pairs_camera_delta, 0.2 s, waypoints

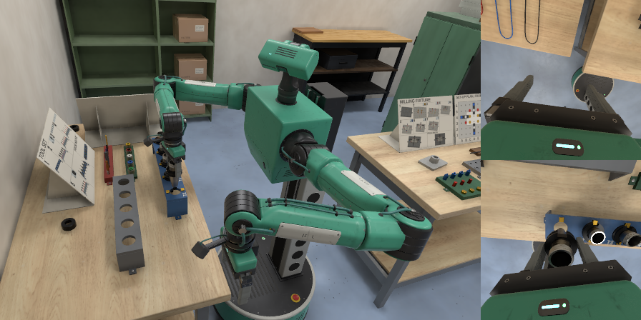R -260 38 1257, -8 82 56, -57 -50 66, 63. L -15 278 760, -9 82 56, -34 -55 76, 110. Base. Camera 960, 9 -83 -56

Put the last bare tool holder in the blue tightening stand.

R: position x=+0 y=+14 z=+9 grip=-10 | L: position x=+0 y=+0 z=+0 rotation rx=-0.1 ry=+0.0 rz=+0.0 | base forward=+0 left=+0 turn_left=+0.0
